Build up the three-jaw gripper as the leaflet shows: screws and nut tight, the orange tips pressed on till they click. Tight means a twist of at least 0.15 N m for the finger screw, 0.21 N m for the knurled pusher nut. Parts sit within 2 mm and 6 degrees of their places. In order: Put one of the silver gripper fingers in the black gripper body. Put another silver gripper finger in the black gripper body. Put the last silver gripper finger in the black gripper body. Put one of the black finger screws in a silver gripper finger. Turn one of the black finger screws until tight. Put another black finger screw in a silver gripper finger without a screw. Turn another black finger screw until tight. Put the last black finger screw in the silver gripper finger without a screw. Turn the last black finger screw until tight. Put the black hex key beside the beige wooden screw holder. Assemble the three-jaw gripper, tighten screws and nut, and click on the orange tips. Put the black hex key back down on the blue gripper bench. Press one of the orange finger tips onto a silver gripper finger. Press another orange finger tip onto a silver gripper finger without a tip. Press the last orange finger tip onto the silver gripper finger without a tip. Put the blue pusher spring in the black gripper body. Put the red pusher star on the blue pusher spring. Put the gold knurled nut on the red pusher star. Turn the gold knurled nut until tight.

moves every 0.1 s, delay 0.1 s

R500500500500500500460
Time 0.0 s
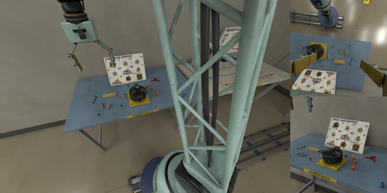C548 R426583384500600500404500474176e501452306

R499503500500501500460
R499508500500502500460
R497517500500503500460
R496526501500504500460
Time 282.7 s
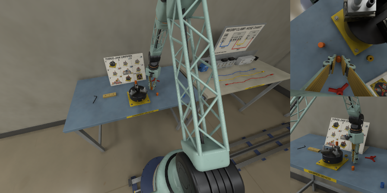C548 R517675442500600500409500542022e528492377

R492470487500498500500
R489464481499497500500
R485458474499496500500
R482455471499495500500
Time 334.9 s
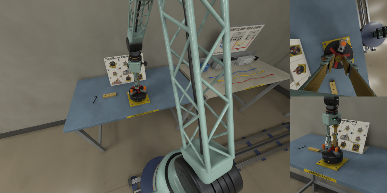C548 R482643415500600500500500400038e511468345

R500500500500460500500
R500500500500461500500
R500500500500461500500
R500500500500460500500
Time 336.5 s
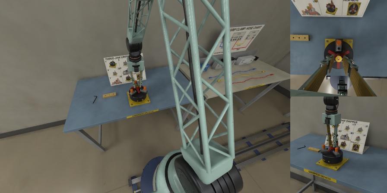C548 R482643415500600500599500516033e511468345

R500500500500519500500
R500500500500533500500
R500500500500539500500
R500500499500540500500
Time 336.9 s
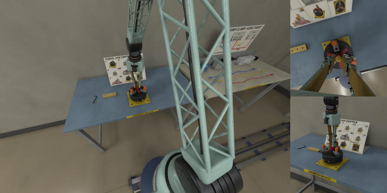C548 R482643415500600500598500481029e511468345

R500500499500540500500
R500500500500540500500
R500500500499540501500
R500500500500540501500
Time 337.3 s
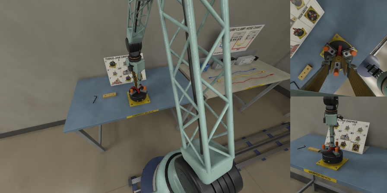C548 R482643415500600500562500422029e511468345

R500500499500540500500
R500500499500539499500
R500500500500539500500
R500500500500540501500
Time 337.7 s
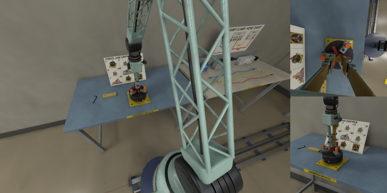C548 R482643415501600500513500401029e511468345

R500500500500540501500
R500500500500540500500
R500500500500539500500
R500500499500539500500
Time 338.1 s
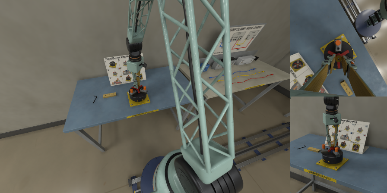C548 R482643415500600500453500412029e511468345

R500500500500540500500
R500500500500540500500
R500500500500540500500
R500500500500540500500
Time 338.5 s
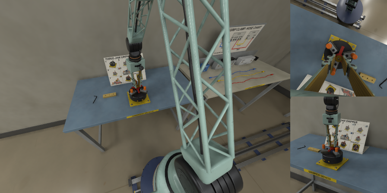C548 R482643415500600500410500456029e511468345

R500500500500539500500
R500500500500539500500
R500500500500540501500
R500500500500540501500
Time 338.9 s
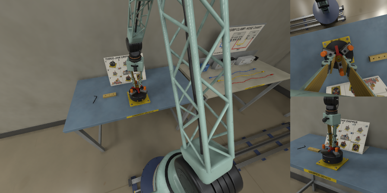C548 R482643415500600500403500524029e511468345

R500500500500540500500
R500500500500539500500
R500500500500539500500
R500500500500540500500
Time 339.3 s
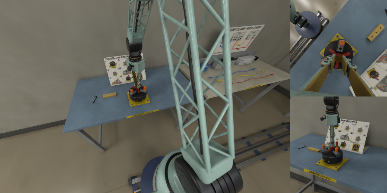C548 R482643415500600500435500576029e511468345

R500500500500540500500
R500500500500540501500
R500500500500540501500
R500500500500539500500
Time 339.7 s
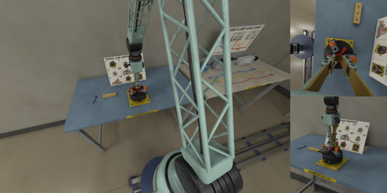C548 R482643415500600500484500599029e511468345

R500500500500539499500
R500500499500540500500
R500500499500540501500
R500500500500540501500
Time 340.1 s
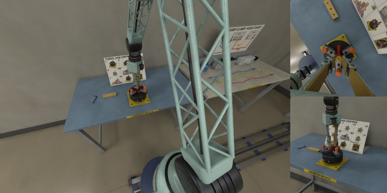C548 R482643415500600500544500590029e511468345

R500500500500540500500
R500500500500529499500
R500500499500512500500
hold
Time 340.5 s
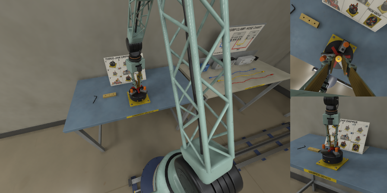C548 R482643415500600500581500558029e511468345

hold
R500500500499498500514
R500500500499494500508
R500500500500481500500
